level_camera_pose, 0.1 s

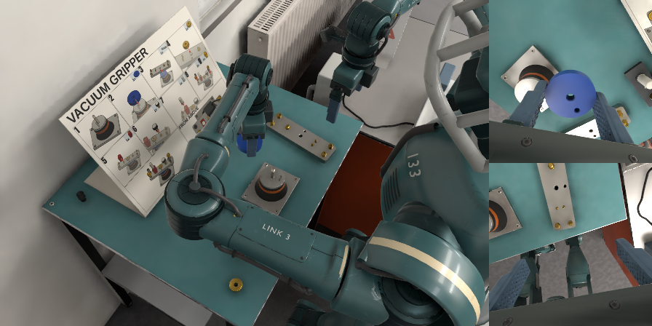R 232 700 650, 0 100 0, 59 0 81, 110. L 20 766 588, 0 100 0, -10 0 99, 58. Base. Camera 892, 1 82 57, 100 -1 0
R558675413500600500559500581110 L505691397500600500490500599058 B500500500

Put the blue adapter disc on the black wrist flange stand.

L507691395500600500506500600053
